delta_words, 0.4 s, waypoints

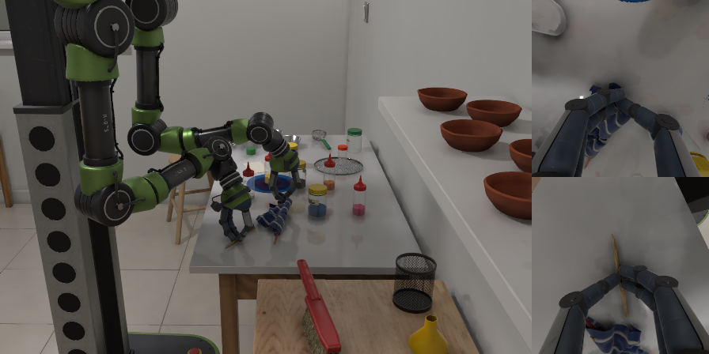R -85 713 1351, 0 100 0, -80 0 60, 0, tips 0 -9 143, 12 7 145, -12 8 145. L 50 690 1561, 0 100 0, 99 0 17, 0, tips 0 3 141, 12 -2 143, -12 -8 145. Base. Camera 728, 0 37 93, 100 1 0

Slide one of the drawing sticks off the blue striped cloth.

R left 1 down 4 near 1 tipaway 0t500501500i500500500m500499500 L right 1 away 11 ccw 2t500488493i500508496m500514493 B500500500
